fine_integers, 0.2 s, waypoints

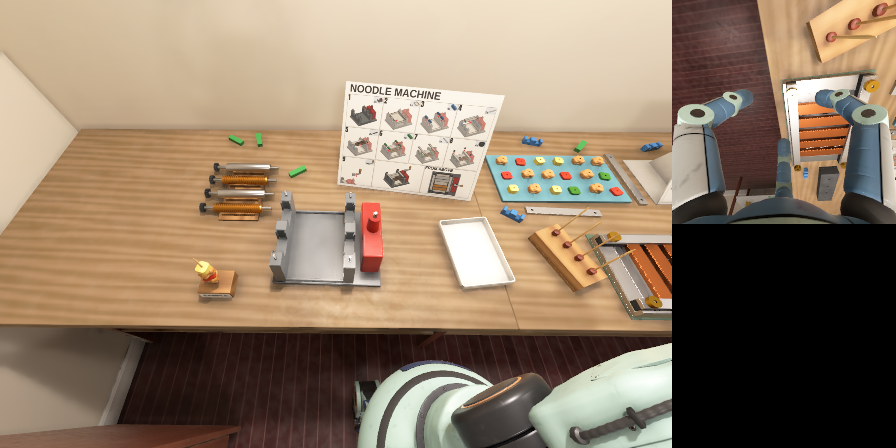R 219 -497 188, 0 0 -100, 80 -60 0, 79, tips 0 -47 147, 41 24 147, -41 24 146. Base. Head 0 57. Camera 38 210 696, 54 0 -84, 0 -100 0
21913,-49684,18802,28080,14016,-26,7887,0,-4747,14723,4108,2377,14652,-4098,2376,14618,0,0,0,13,10016

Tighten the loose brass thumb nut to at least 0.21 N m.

20055,-45581,21333,28142,14057,-26,7980,0,-4824,14687,4166,2417,14664,-4157,2397,14631,3,-15,0,17,10013
